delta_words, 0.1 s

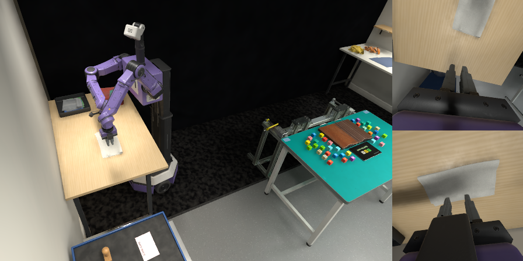R -543 1278 1452, 0 100 1, 42 0 -91, 34. L -452 1188 1208, -5 100 7, 85 0 53, 16. Base. Camera 2219, 5 65 76, 100 -8 0

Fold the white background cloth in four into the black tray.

R down 15 near 1 tipaway 0 open 22 L right 0
